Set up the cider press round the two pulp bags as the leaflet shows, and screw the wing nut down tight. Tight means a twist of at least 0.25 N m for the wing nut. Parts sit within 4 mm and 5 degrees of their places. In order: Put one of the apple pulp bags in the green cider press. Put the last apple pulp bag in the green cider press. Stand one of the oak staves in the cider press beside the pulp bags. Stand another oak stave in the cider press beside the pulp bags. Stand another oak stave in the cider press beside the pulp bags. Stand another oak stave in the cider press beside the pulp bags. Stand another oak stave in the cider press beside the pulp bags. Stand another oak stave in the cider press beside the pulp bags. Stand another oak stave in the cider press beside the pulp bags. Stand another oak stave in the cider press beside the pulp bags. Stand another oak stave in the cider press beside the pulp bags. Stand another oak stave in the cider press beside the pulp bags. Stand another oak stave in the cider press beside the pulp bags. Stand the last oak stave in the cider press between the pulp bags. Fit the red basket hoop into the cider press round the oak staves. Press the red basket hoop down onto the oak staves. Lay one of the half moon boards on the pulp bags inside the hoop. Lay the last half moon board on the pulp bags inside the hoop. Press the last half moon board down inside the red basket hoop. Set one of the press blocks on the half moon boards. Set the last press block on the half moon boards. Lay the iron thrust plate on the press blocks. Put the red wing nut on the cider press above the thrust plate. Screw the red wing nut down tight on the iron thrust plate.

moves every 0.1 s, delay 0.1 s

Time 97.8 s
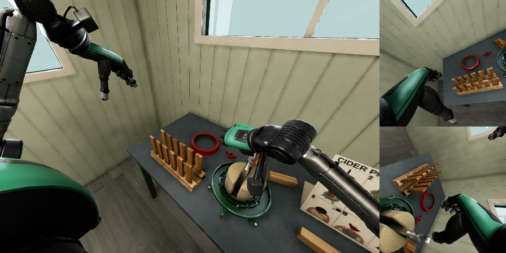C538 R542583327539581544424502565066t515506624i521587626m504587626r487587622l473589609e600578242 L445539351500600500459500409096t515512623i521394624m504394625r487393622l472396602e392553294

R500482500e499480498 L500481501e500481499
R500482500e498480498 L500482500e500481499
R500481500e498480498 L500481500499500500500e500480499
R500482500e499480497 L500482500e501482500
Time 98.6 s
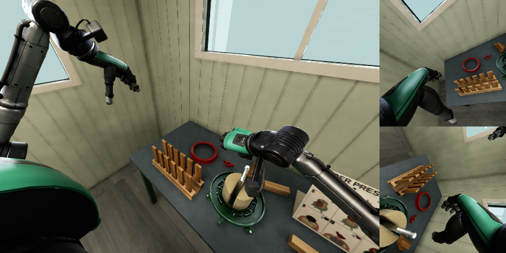C536 R543585329539581544424501564066t515506624i521587626m504587626r487587622l473589609e600580242 L446542354500600500459500409096t515512623i521394624m504394625r487393622l472396602e394555295

hold
hold
hold
hold
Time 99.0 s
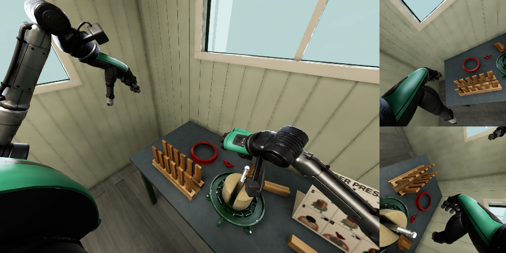C536 R543586329539581544424502564066t515506624i521587626m504587626r487587622l473589609e600580242 L446542354500600500459500409096t515512623i521394624m504394625r487393622l472396602e394556295

B499503492
B496507478
B493512462
B492517449
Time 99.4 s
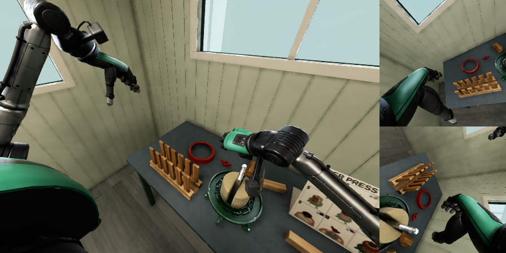C536 R543586329539581544424502565066t515506624i521587626m504587626r487587622l473589609e599580243 L446542354500600500459499409096t515512623i521394624m504394625r487393622l472396602e393556293

B491521439
B489522434
B489522434
B490521438
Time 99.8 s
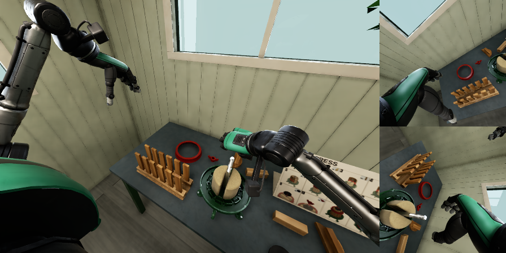C536 R543586329539581544424502564066t515506624i521587626m504587626r487587622l473589609e601580245 L446542354500600500459500409096t515512623i521394624m504394625r487393622l472396602e394556292

B492518446
B493513459
B496508474
hold
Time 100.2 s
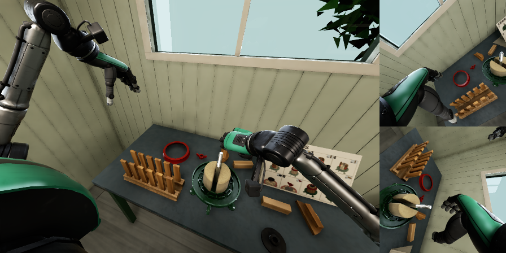C536 R543586329539581544424502564066t515506624i521587626m504587626r487587622l473589609e601580243 L446542354500600499459499409096t515512623i521394624m504394625r487393622l472396602e394556294

hold
hold
hold
hold
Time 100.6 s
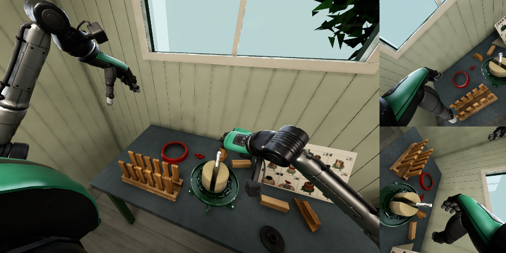C536 R543586329539581544424502564066t515506624i521587626m504587626r487587622l473589609e599580242 L446542354500600500459499409096t515512623i521394624m504394625r487393622l472396602e393556295

R510502498498499501500
R523504496496499503500
R535506495494499505500
R543507494492498506500
